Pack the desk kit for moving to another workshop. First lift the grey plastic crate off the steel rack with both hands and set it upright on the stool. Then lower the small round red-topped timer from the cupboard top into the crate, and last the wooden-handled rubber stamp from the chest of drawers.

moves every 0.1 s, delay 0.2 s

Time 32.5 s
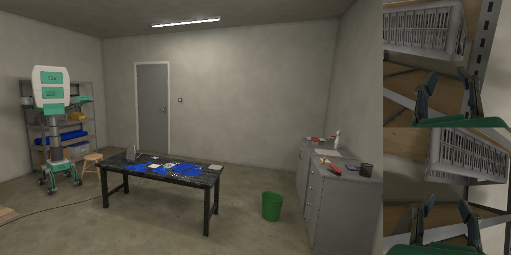C512 R000612999408538500495488401052e070560999 L000625999426527562447533422044e000577999

R493517508504512494500 L498496506484490499500
R496515507503511494500 L499498504485492498500
R498512506503509494500 L499499503486494497500
R500510504502508494500 L500500501488495496500
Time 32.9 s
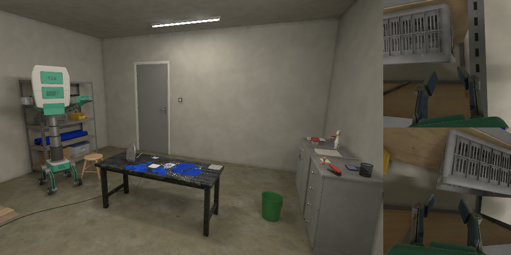C512 R000620999412544518478495403052e064560999 L000624999418540542460514409044e000576999

R500506502501507496500 L500501500490496497500
R500503500501504497500 L501500499494498498500
hold
hold
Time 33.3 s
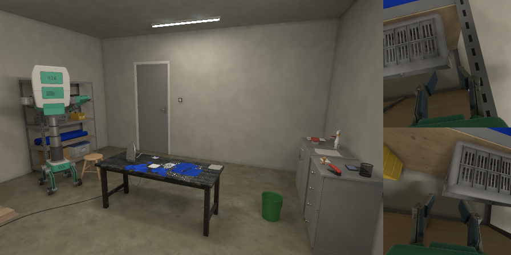C512 R000625999418550528467499406052e058556999 L000625999418549529467500406044e000575999

hold
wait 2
R500496497
R500495496 L499497497
hold
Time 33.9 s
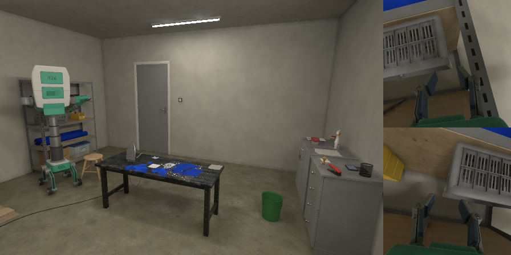C512 R000625999418550529467500406052e057555999 L000625999418550529467499406044e000575999

R501497498
hold
hold
R490498501 L491499503
R480498505 L480500507
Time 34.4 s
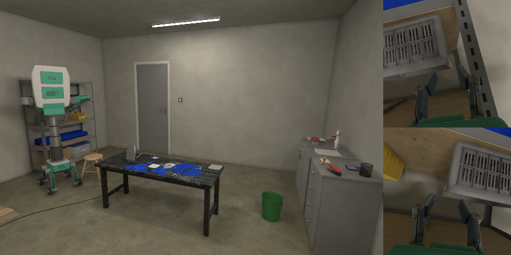C512 R000625999418550529467500406052e058554999 L000624999418550529467500406044e000575999

R468500508 L468501512e493501495
R463501510500501501500 L462503514501501500500
R465506510 L464507513
R471510509 L469511509
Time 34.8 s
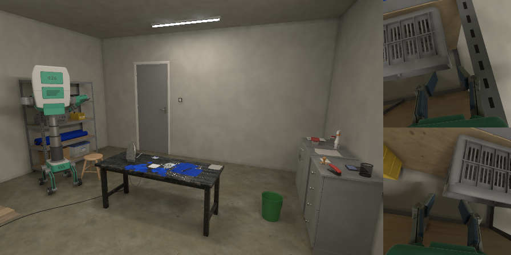C512 R000625999418550528467500406052e046556999 L000625999418550528467499406044e000575999

R477514507 L476516505
R481516506 L480517503
R484516504 L483516502
R488512503 L486513501
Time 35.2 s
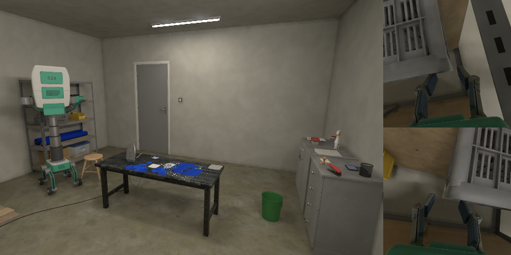C512 R000630999418550529467499406052e036562999 L000630999418550529466500406044e000576999

R493506501 L492507499
hold
hold
hold
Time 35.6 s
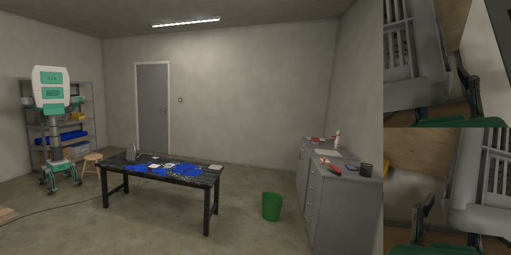C512 R000636999418550529466499406052e029569999 L000636999418550529466500406044e000579999

hold
L500498499
R500497498500500500460 L500498499500500500460
R501497498500500500460 L501498498500500500460
R501497498500500500460 L501498498500500500460
R500498498 L500498498
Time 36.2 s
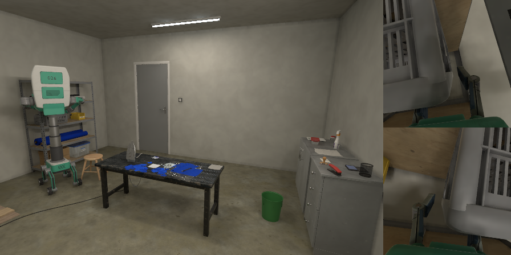C512 R000636999418550529466499406052e029569999 L000636999418550529466500406044e000579999

R500498498500500500460 L500498498500500500460
R500498498501500500468
hold
R500497498500500500500
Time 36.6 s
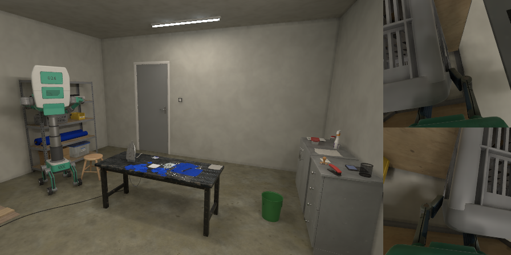C512 R000636999418550529466499406012e029569999 L000636999418550529466500406011e000579999

R500492498 L500493499
R501482498501500502500 L501484499501500502500
R510476498501500503500 L510478499502500503500e504495503
R526479499501500503500 L527481499502500503500
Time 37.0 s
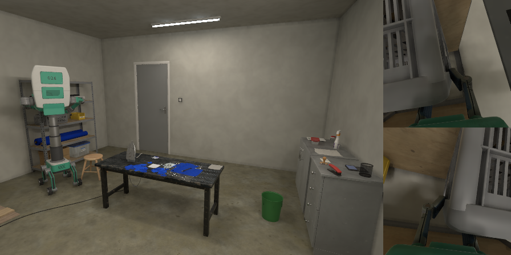C512 R000636999418550529466500406011e030569999 L000636999418550529466500406011e000578999

R540485501501500503500 L541487501
R547491502 L547492503
R542494502 L543495502501501502500
R531495500 L532496501
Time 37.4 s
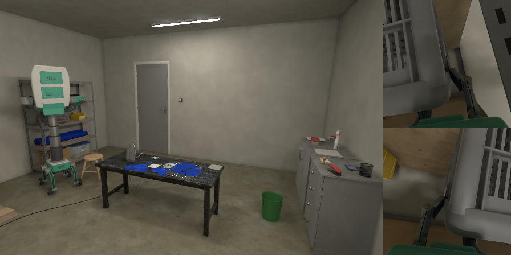C512 R000630999417548530466500406011e041565999 L000630999417548529467500406011e000577999

R517495498 L518497499
R505494497 L506497497502501502500
hold
hold
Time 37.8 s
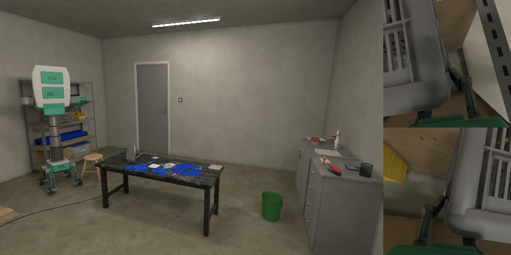C512 R000630999417548530466499406011e053564999 L000629999417548529466499406011e000577999

hold
L502496498
R501495498501500502500 L502496498502501503500
R501495498 L503496498
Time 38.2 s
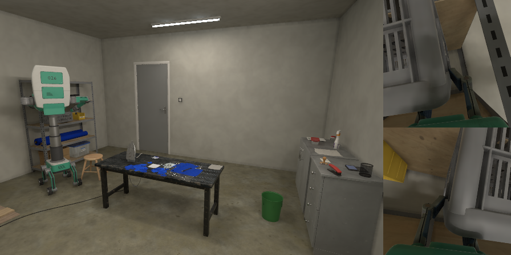C512 R000630999417547530466500406011e053564999 L000630999417548529467500406011e000577999

L503496498
R501495497 L503496498
hold
hold
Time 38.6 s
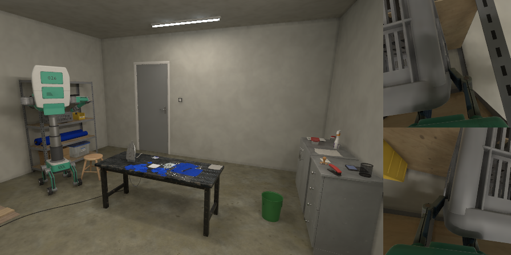C512 R000629999416546529467500406011e054566999 L000629999417547529467500406011e000577999

hold
R500495497 B496502497
B487505490
B476510481
B464514473
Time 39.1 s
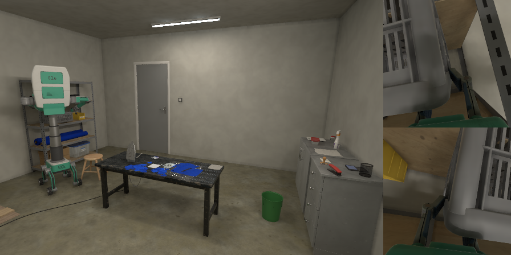C512 R000630999417547530466500406011e055565999 L000629999417547530466500406011e000577999

B454519465
B447522459
B442524454
B439525452
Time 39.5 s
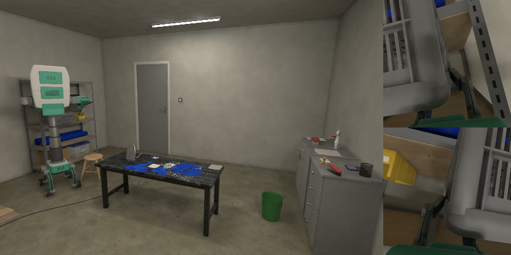C512 R000630999419546536459500409011e073565999 L000629999419547536459500409011e000577999

B438526452
B440525454
B446522457
B453519462
